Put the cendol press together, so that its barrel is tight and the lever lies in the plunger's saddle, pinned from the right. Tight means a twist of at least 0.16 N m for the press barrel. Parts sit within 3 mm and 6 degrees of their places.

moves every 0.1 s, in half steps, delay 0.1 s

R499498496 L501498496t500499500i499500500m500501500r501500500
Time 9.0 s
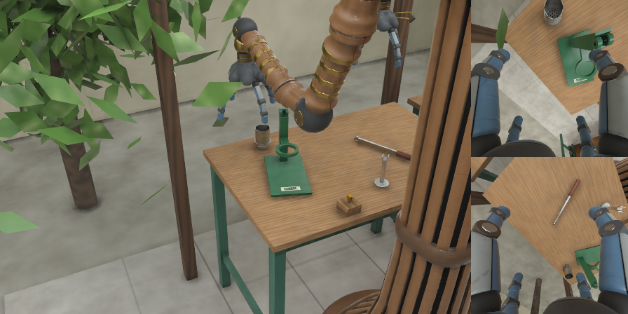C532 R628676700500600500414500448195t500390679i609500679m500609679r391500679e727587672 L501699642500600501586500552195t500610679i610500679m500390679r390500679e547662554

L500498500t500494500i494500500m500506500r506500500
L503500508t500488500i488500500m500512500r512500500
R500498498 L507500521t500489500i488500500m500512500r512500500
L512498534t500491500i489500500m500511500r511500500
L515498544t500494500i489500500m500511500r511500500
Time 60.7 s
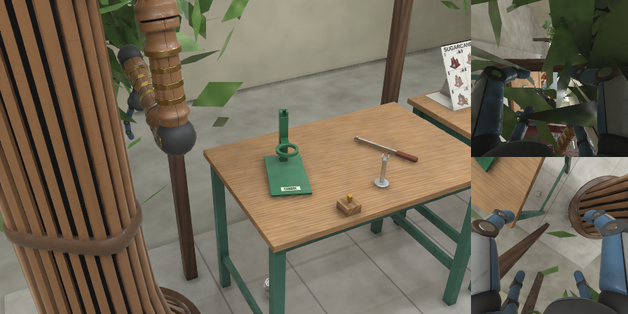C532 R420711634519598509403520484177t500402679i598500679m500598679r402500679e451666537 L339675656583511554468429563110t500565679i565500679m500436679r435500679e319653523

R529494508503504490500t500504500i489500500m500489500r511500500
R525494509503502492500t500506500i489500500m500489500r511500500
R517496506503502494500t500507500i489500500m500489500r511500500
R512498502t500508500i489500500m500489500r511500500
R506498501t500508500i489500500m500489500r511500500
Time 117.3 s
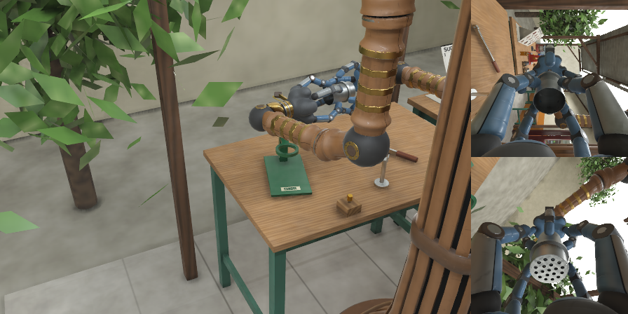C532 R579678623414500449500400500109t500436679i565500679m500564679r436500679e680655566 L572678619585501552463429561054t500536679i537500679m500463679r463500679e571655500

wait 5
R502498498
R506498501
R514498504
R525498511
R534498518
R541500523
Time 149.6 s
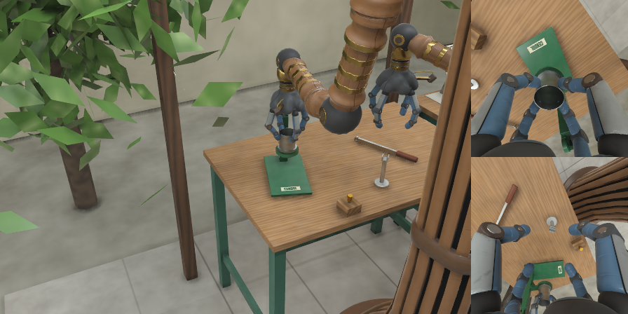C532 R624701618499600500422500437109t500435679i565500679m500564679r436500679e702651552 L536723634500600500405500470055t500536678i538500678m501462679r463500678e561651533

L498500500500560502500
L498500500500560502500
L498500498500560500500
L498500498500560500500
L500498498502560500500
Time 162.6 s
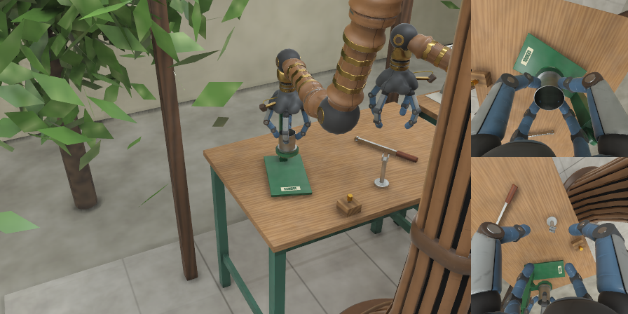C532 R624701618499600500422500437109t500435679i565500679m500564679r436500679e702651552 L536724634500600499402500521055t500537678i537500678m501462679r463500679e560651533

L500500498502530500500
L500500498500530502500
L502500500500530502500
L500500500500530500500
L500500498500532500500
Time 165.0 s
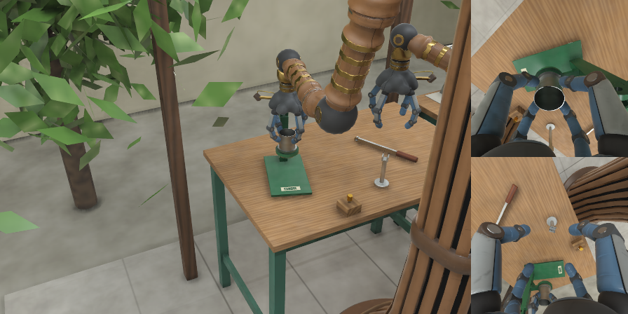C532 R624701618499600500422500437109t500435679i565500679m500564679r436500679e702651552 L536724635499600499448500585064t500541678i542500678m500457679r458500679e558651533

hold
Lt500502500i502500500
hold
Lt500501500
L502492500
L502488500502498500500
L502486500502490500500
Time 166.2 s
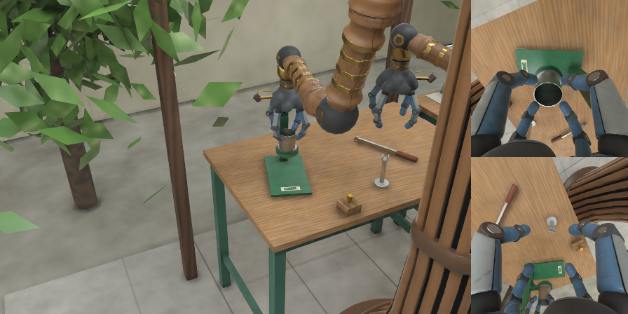C532 R624701618499600500422500437109t500435679i565500679m500564679r436500679e702651552 L536721635499600500419500558071t500545679i545500679m500454679r455500679e559651533

L500498498500408500500
L500498498500406500500
L500498498500406500500
L500500498500406500500
L500500498500406500500
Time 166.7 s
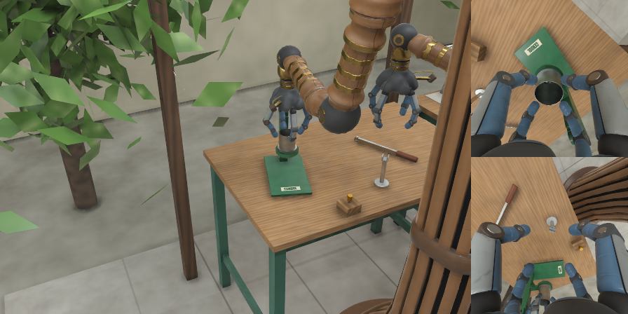C532 R624701618499600500422500437109t500435679i565500679m500564679r436500679e702651552 L537721635500600499404500471071t500545679i545500679m500454679r455500679e561651533

L502498498500408500500
L501498496500406500500
L501498496500406500500
L500498498500406500500
L500498498500408500500
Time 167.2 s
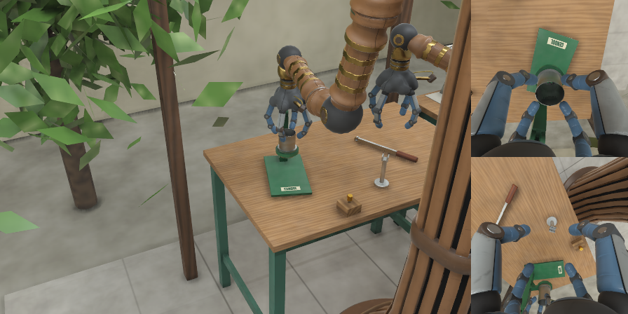C532 R624701618499600500422500437109t500435679i565500679m500564679r436500679e702651552 L537721635500600499465500406071t500545679i545500679m500454679r455500679e562651533

L500500498500408500500
L500500498500406500500
L500498498502406500500
L500498498502406500500
L501498496500406500500
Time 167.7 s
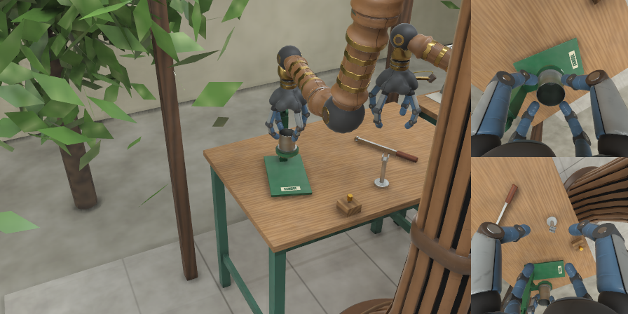C532 R624701618499600500422500437109t500435679i565500679m500564679r436500679e702651552 L537721635500600500553500415071t500545679i545500679m500454679r455500679e563651534

L500498498500406500500
L500498498500408500500
L500498498500408500500
L500500498502408500500
L500500498502420500500
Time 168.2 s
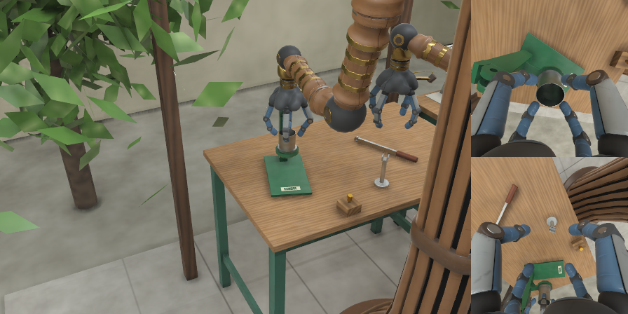C532 R624701618499600500422500437109t500435679i565500679m500564679r436500679e702651552 L537721635500600500600500491071t500545679i545500679m500454679r455500679e565651535

L501500496500434500500
L500502498500450500500
L500506498500466500500
L500508498500480500500
L500508498502490500500
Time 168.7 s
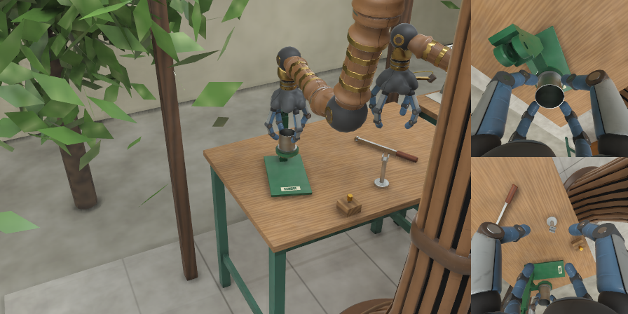C532 R624701618499600500422500437109t500435679i565500679m500564679r436500679e702651552 L537723635500600500591500541071t500545679i545500679m500454679r455500679e565651535

L500506498502496500500
hold
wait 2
L501498496t500495500i495500500m500506500r506500500
L501496496
L501496496t500495500i495500500
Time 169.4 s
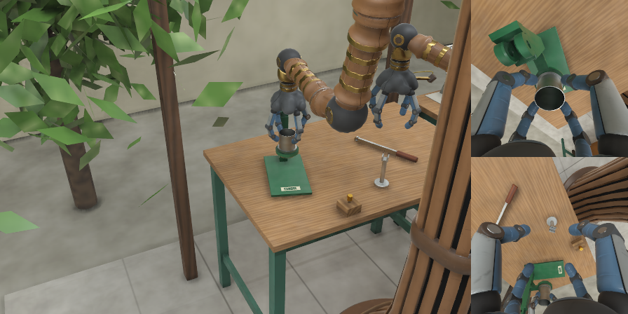C532 R624701618499600500422500437109t500435679i565500679m500564679r436500679e702651552 L537724635500600501590500544070t500544679i545500679m500455679r455500679e566651534

Lt500495500i495500500m500506500r506500500
Lt500495500i495500500m500506500r506500500
Lt500495500i495500500m500506500r506500500
Lt500501500i494500500m499500499r500500499
Lt500498499i496500499m499506498r506500498
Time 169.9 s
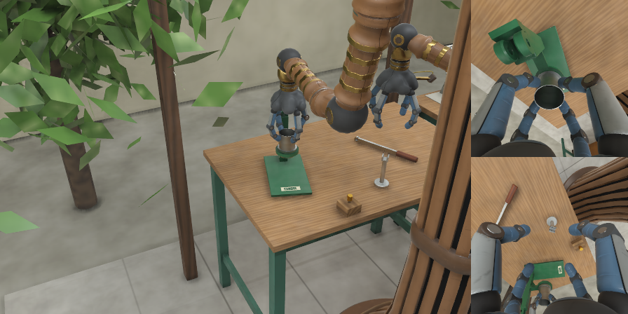C532 R624701618499600500422500437109t500435679i565500679m500564679r436500679e702651552 L537723635500600501590500544056t500537679i538500680m501462680r462500680e566651534

Lt500494497i492500496m500511495r510500495
Lt500492497i489500495m500514495r514500495
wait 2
L500498498500504500500
L500498498500512500500
L502500498500524500500
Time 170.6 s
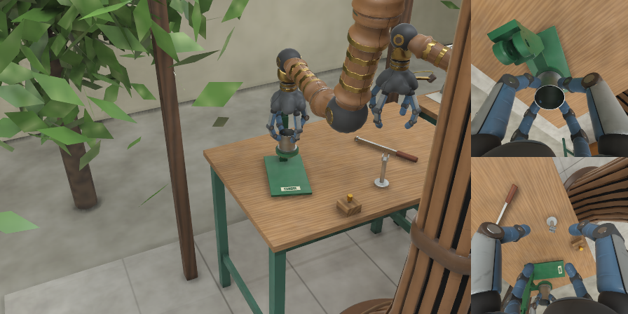C532 R624701618499600500422500437109t500435679i565500679m500564679r436500679e702651552 L537724635500600501591500542054t500536678i536500679m500463679r463501679e566651534

L502500498500532500500
L500500498500536500500
L500500498500538500500
L502500498500540500500
L502500498500540500500
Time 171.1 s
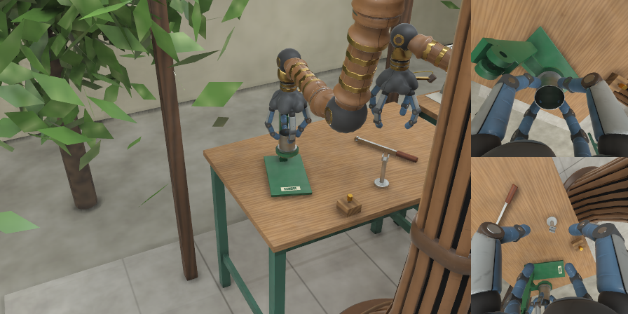C532 R624701618499600500422500437109t500435679i565500679m500564679r436500679e702651552 L537724635500600500599500510054t500536678i536500679m500463679r463501679e565651534

L500500498500538500500
L500502498500538500500
L502500498500536500500
L502500498500532500500
L500500498500530500500
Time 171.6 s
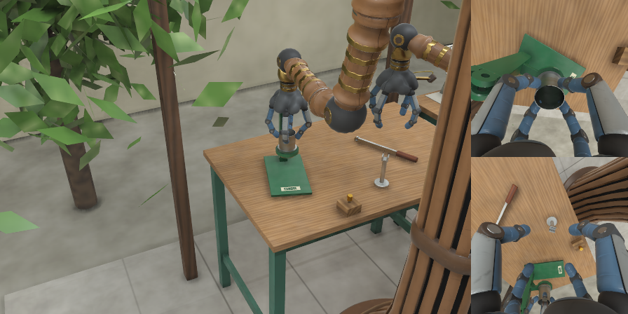C532 R624701618499600500422500437109t500435679i565500679m500564679r436500679e702651552 L537724634500600500596500474054t500536678i536499679m500463679r463501679e565651534

L500500498500530500500
L500500498500530500500i491501496m501512495r513498495
L500500498500526500500
L502500498500524500500
L502500498500522500500
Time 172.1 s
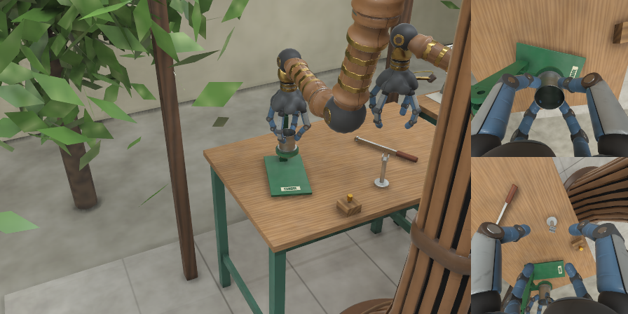C532 R624701618499600500422500437109t500435679i565500679m500564679r436500679e702651552 L537724634500600500585500448054t500536678i536500678m500463679r463500679e564651534

L500500498502520500500
L500500498502520500500
L502498498500520500500
L502500498500520500500
L500500498500520500500
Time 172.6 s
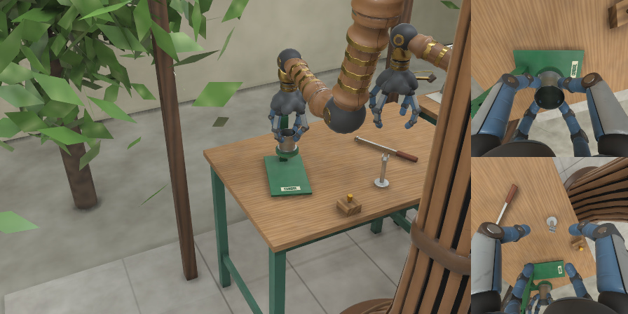C532 R624701618499600500422500437109t500435679i565500679m500564679r436500679e702651552 L537724634500600500573500432054t500536678i536500678m501463679r463500679e564651534

L500500498500520500500
L502500498500520500500
L502498498500520500500
L500500498500520500500i491499497r512500496
L502500498500520500500
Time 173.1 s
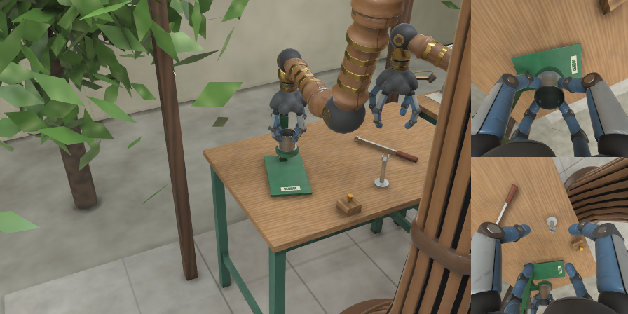C532 R624701618499600500422500437109t500435679i565500679m500564679r436500679e702651552 L537724634500600500558500419054t500536678i537500678m501463679r463500679e564651534

L502500498502520500500
L500500498502522498500
L500500498500520498500
L500500498500520500500
L502500498500520500500
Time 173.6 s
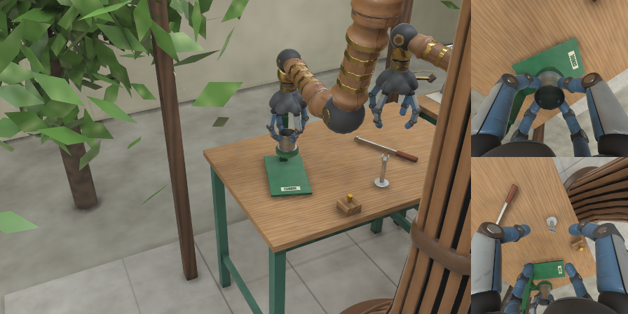C532 R624701618499600500422500437109t500435679i565500679m500564679r436500679e702651552 L537724634501600500541500409054t500536678i537500678m500463679r463501679e563651533

L502500498500520500500
L502500498500520500500
L500500498500520500500
L500500498500520500500i491500497r513499495
L502498498502520500500
